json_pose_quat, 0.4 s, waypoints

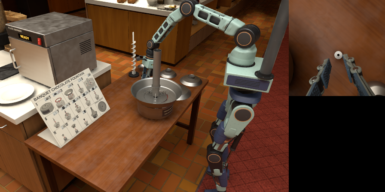R 631 -106 77, 16 16 -97, 69 -72 -1, 33. Base. Camera 151 1313 923, 27 -80 -54, -95 -33 1
{"arm": {"position": [0.631, -0.106, 0.077], "rotation": [0.046, -0.921, -0.372, -0.104], "gripper": 0.033}, "base": [0.000, 0.000, 0.000]}

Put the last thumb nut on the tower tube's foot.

{"arm": {"position": [0.639, -0.103, 0.025], "rotation": [0.039, -0.934, -0.339, -0.107]}}
